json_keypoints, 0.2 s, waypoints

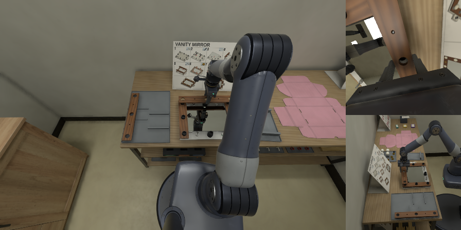R 556 67 879, 0 -1 -100, 98 21 0, 50. Base. Camera 9 167 1515, 52 10 -85, 20 -98 0
{"arm": {"points": [555.2, 68.3, 999.3, 521.6, 60.2, 879.2, 589.7, 74.8, 879.4]}, "base": [0.0, 0.0, 0.000]}

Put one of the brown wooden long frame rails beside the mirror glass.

{"arm": {"points": [553.2, 65.1, 992.5, 524.0, 59.1, 872.4, 582.5, 71.2, 872.5]}}
